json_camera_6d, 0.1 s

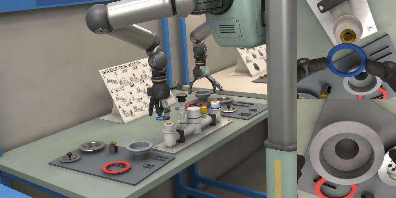R 301 -45 2354, 9 96 25, 98 -5 -17, 120, tips 0 -70 145, 23 102 129, 0 68 147, -23 103 129. L 56 76 1698, 8 97 25, 31 21 -93, 46, tips 0 33 130, 23 -87 142, 0 -30 131, -23 -85 142. Base. Camera 641, -9 -96 -25
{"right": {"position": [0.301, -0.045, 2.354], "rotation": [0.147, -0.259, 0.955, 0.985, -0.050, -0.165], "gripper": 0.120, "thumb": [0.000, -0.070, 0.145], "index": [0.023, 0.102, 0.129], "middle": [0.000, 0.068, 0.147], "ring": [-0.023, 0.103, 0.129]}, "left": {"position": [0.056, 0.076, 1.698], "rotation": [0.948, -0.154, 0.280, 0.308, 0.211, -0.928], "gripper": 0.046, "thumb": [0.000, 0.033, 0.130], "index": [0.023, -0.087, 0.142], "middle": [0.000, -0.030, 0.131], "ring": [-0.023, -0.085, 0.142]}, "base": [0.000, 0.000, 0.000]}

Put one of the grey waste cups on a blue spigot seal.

{"right": {"position": [0.301, -0.045, 2.354], "rotation": [0.147, -0.260, 0.954, 0.985, -0.050, -0.165], "gripper": 0.120, "thumb": [0.000, -0.070, 0.145], "index": [0.023, 0.102, 0.129], "middle": [0.000, 0.068, 0.147], "ring": [-0.023, 0.103, 0.129]}, "left": {"position": [0.082, 0.082, 1.709], "rotation": [0.976, -0.137, 0.171, 0.199, 0.226, -0.954], "gripper": 0.031, "thumb": [0.000, 0.029, 0.128], "index": [0.023, -0.092, 0.138], "middle": [0.000, -0.024, 0.129], "ring": [-0.023, -0.085, 0.142]}, "base": [0.000, 0.000, 0.000]}
